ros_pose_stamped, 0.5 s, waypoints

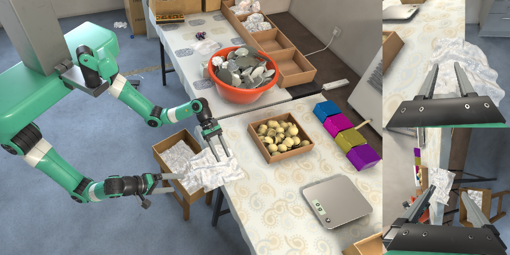R 465 29 796, 53 70 -47, -29 -38 -88, 80. L 554 260 755, 73 -36 -57, -45 -90 0, 40. Base. Camera 773 -388 1768, -32 54 -77, 85 53 2
right_pose: {position: {x: 0.4655, y: 0.0290, z: 0.7960}, orientation: {x: -0.813, y: 0.273, z: -0.163, w: 0.487}}
right_gripper: {position: 0.0800}
left_pose: {position: {x: 0.5536, y: 0.2603, z: 0.7553}, orientation: {x: 0.864, y: -0.203, z: 0.449, w: 0.105}}
left_gripper: {position: 0.0400}
base: {forward: 0.0000, left: 0.0000, turn_left: 0.000}

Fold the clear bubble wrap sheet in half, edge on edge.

right_pose: {position: {x: 0.4651, y: 0.0285, z: 0.7958}, orientation: {x: -0.813, y: 0.273, z: -0.162, w: 0.487}}
left_pose: {position: {x: 0.5682, y: 0.2235, z: 0.7533}, orientation: {x: 0.857, y: -0.231, z: 0.444, w: 0.121}}
base: {forward: 0.0000, left: 0.0000, turn_left: 0.054}
